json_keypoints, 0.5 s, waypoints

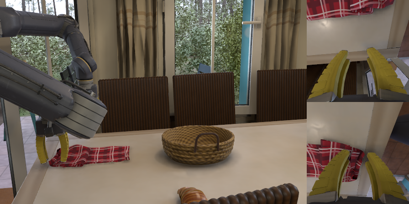R 267 103 789, 0 0 -100, -100 -3 0, 47. L 370 335 861, 0 0 -100, -100 -4 0, 51. Camera 503 -939 1225, 11 97 -22, 99 -12 -2
{"right": {"points": [266.6, 103.4, 909.1, 300.4, 104.3, 789.2, 233.3, 102.1, 789.1]}, "left": {"points": [370.2, 335.5, 981.1, 334.7, 333.7, 861.1, 405.6, 336.5, 861.0]}}

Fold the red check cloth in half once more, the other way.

{"right": {"points": [261.8, 103.3, 902.8, 295.1, 104.1, 782.9, 229.1, 101.9, 782.7]}, "left": {"points": [370.2, 335.7, 981.0, 335.1, 333.8, 861.1, 405.0, 336.6, 861.0]}}
